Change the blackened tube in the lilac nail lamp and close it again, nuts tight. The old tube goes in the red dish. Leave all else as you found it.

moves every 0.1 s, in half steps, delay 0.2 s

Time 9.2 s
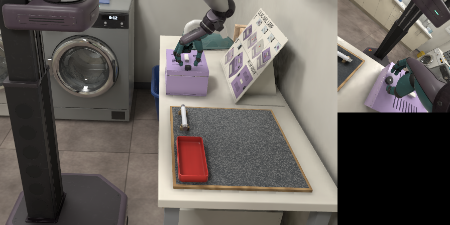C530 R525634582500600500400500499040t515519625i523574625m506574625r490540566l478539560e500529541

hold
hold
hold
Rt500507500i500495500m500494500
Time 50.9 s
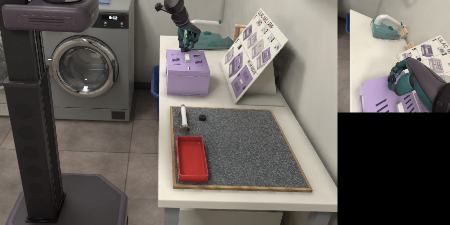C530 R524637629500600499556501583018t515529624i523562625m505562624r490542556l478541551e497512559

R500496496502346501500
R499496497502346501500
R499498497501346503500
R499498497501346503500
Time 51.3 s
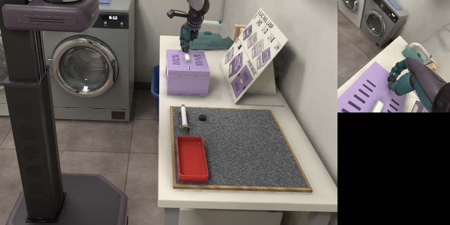C530 R524637629501600499472501596018t515530624i523563625m505563624r490542556l478541551e500522550

R498498499501346503500
R498498499499346502500
R498498499498348504500t501520494i499491498m501493498r500501499
R498498499496348503500
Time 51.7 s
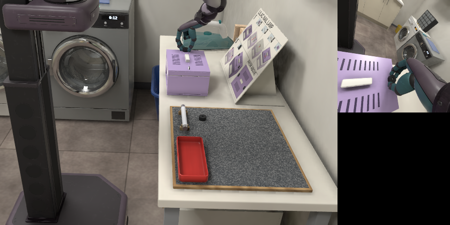C530 R525637629501600501409501540018t515530624i523563625m505563624r490542556l478541551e504534562

R496498498497350501500
R496498498497368501500
R498498499497392501500t503521492i498493497
R498498499497430501500
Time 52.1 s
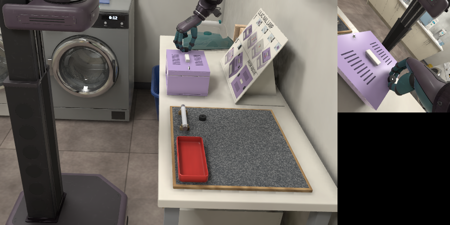C530 R525637629501600501409501458018t514530624i524562625m506563624r490543556l478541551e503539582

hold
hold
hold
hold
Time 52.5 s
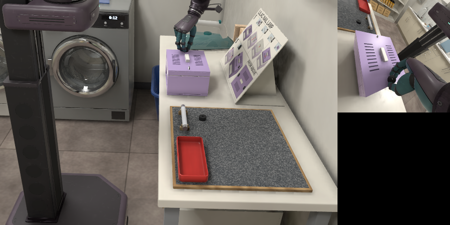C530 R525637629500600500433500426018t515530624i523562625m506563625r490543556l478541551e501537590

hold
Rt501511497i499496499m500497499
R496498498500506500500t500501500i500499500m500499500
R496494498500520500500t500498500i500502500m500502500
R496490498502542501500t500496500i500504500m500504500
R498486499503572499500t500492500i500510500m500510500r500499502l500499501
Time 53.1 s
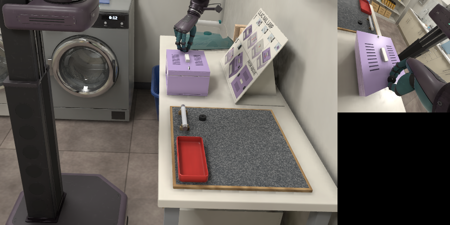C530 R525637629500600499433500426019t514529624i523563625m506563625r490543556l478541551e501537590

R498486499501598498500t501492500r500496503l500498505
R498490499500620500500t501495500m500506500r500498506l500499504
R498494499502634501500r500499504l500499503
R498496499502642501500i500501500r500500503l501499504
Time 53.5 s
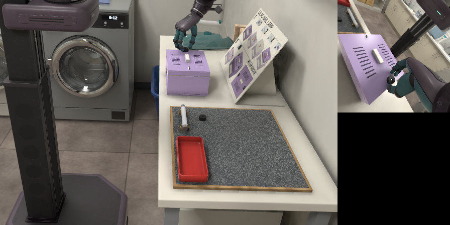C530 R525636629500600500413500451035t514521624i523571625m506572625r490541557l478540552e502538585

R498496499502646501500r500500502l501499504
R498496499502648501500r500500502l501500504
R498496499502648501500r500500502l500500502
R499496497502650501500r500500502
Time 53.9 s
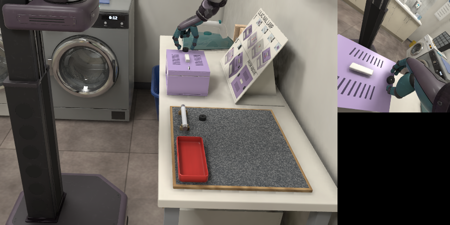C530 R525635629501600499403501525039t515519624i523573625m506574625r490540562l479539558e504535570

R499496497503650499500r500500502
R499494497503648499500r500500502
R499494497503648499500
R499496497503648499500
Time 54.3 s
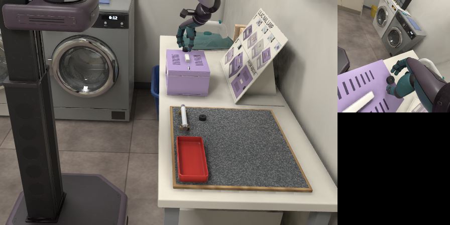C530 R524635629500600499453501588039t515519624i523574625m506574625r490540565l478539560e502525553

R500498496501648498500
R500498496501648498500e481442583
R499498493499648497500e482454606
R499498493497648496500
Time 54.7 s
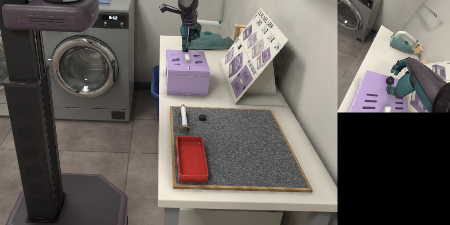C530 R524635630499600500534500594039t515519624i523574625m506574625r490540566l478539560e497514553

R498498490496648498500e485486626
R498498492496648498500e489504619
R496498491496648498500
R492500494496648500500
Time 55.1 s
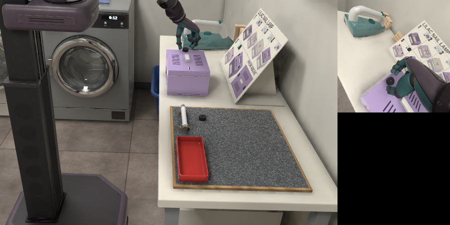C530 R525635630499600502592500539039t515519624i523574625m506574625r490540566l478539560e495508570

R490500497497648501500
R489500499496646503500
R489500499496646503500
R489500499498646504500
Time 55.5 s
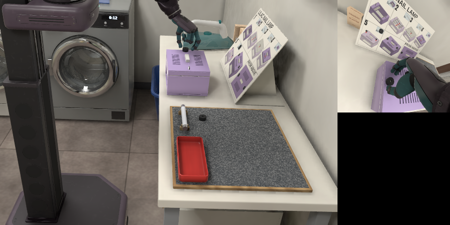C530 R526635629501600501591500458039t515519624i523574625m506574625r490540566l478539560e494512585

R491498500499648502500
R493498501499648502500
R496498500499648502500
R496500500499646502500
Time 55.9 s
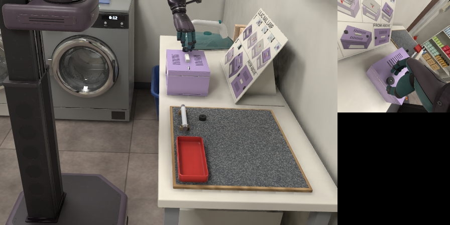C530 R525635629501600501531500405039t515519624i523574625m506574625r490540566l478539560e497523592

R496500500501644503500
R496504498501634503500
R498506499501622503500
R498508499499596502500
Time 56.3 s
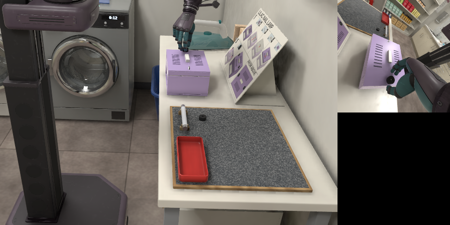C530 R525635629501600500451500413039t515519624i523574625m506574625r490540566l478539560e500534591

R498508499500570500500
R498504499500540500500
hold
R498500499
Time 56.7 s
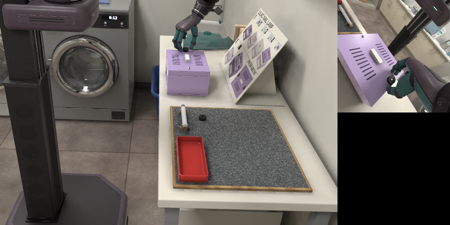C530 R525637629500600499410500455039t515519624i523574625m506574625r490540566l478539560e503540585

hold
hold
hold
Rt500512500i500490500m500489500
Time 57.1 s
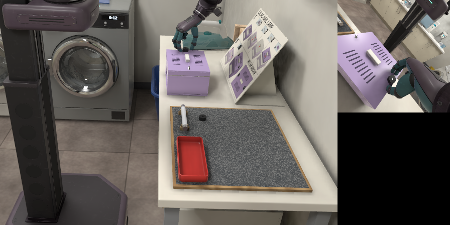C530 R525637629500600499407499463039t515519624i523574625m506574625r490540566l478539560e503540584

R497500496501496498500
R497500496500486500500t500511500i500489500m500489500
R497500496500472500500t500501500i500501500m500500499
R497500496500450500500t501508497i500499499m500498498r500500498l501501498
R497500496500424500500t501516494i499495498m500494497r500500497
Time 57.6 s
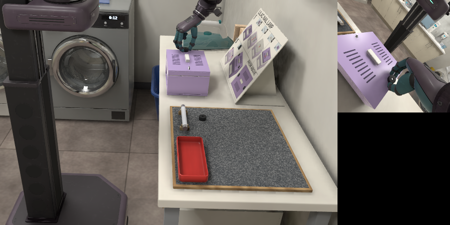C530 R525637629500600500408500461021t515528625i524564625m506564625r490540566l478539560e503540584

R496500498500394500500t501519493i499492497m500492497l501500497
R496498498500370500500t500519494i499492498m500492497r500500497l500500497
R496498498500354500500r500500497
R496498498500348500500r500500497l500500498
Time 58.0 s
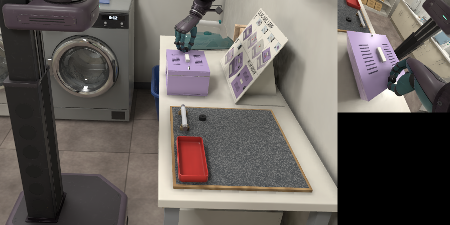C530 R525638629500600500428500430018t517530623i523563624m506564624r490540563l479540557e501539589

R496496498498346499500r500500497l501501498
R495496497498344499500l501501498
R496496495498344499500i499494498r500501497l500501498
R496498495498344499500
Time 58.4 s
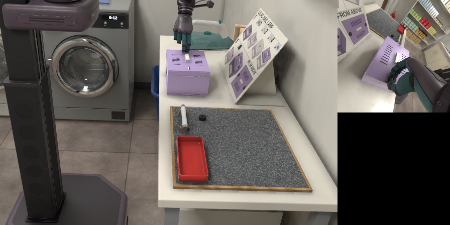C530 R525637629500600501502501400018t517530624i523562624m506563624r490540560l479540554e498529593

R497498496498344499500
R497496496498346499500t499519494r499501499l500501499
R497498496500346500500
R497498496500344500500
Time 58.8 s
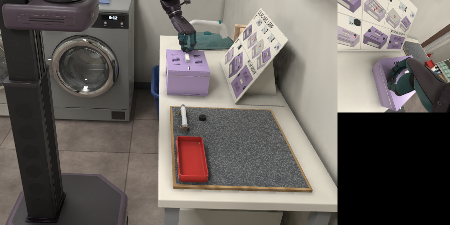C530 R525637629500600500578500438018t516530624i523562624m506563624r491541557l479541552e496517589

R496498495500344500500i499496499m500493498r500501499l500500499e504472398
R496498495500344500500
R496498495500344500500
R497498494500344500500
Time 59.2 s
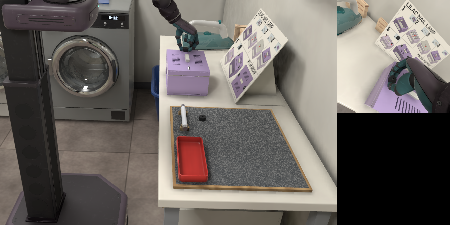C530 R525637630500600500598500519018t516529624i523561624m506563624r490542557l478542552e495509577

R497498494501344498500
R498496492501344498500e524584383
R499496493501346498500
R500496496502346501500
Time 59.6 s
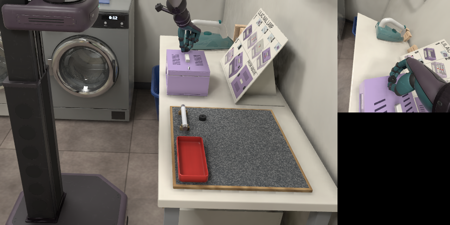C530 R524637630499600500549501587018t515529624i523561624m506563624r490542556l478541551e497513557

R500498496502346501500
R501498498502344501500
R501498498501344503500
R500498500499344502500
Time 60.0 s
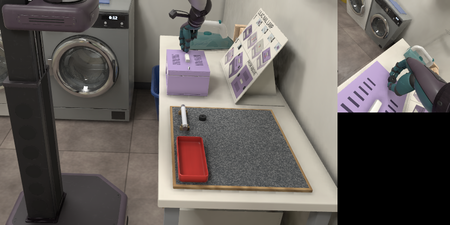C530 R524637629501600499465501594018t516529624i523562624m506563624r490542556l478541551e502528549

R498498499499346502500
R497498501499346502500
R496496500497346501500
R496496500497348501500t498519493i499494498r500501500
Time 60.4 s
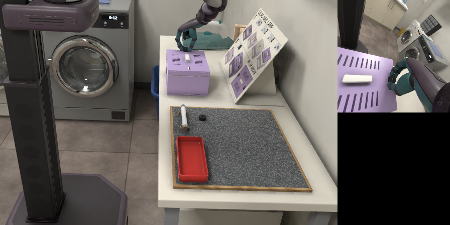C530 R525637629501600501406501533018t516530624i523563624m506563624r490542556l478541551e505539564

R496496500497366501500
R496496500496390503500
R496496500497428501500
hold
